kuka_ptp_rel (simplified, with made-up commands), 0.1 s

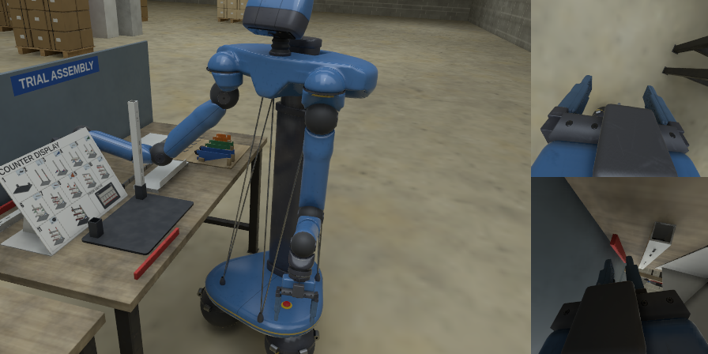R joints 51 39 71 40 -73 101, 614 -667 806, 81 -3 -59, -27 86 -42, 24. L joints 26 0 112 0 -91 6, 462 397 630, 31 14 -94, 51 -86 4, 94. Torso joints 456. Base. Camera 1310 867 1537, -74 -52 -42, -59 80 4

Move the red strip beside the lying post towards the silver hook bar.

R: PTP_REL {A1 -0.20, A2 1.06, A3 -3.35, A4 0.62, A5 1.87, A6 -1.35}
